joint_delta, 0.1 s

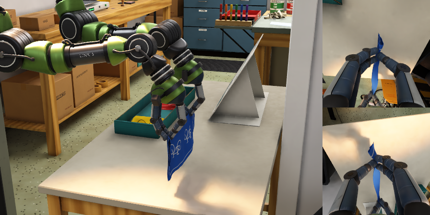R joints -13 21 77 -10 -59 -165, 654 -107 161, -1 0 -100, -100 0 1, 0, tips 0 -7 146, 12 5 148, -12 5 147. L joints -16 22 75 -12 -59 -162, 654 77 160, -1 0 -100, 100 0 -1, 0, tips 0 9 146, 12 -4 147, -12 -3 147. Torso joints 770. Base. Camera 1001 -1144 621, -31 89 -34, 94 33 -1

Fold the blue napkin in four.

R491469520491512515501t500509496i500493497m500493497 L496466527496505507501t500493497i500506498m500508496 B500500500
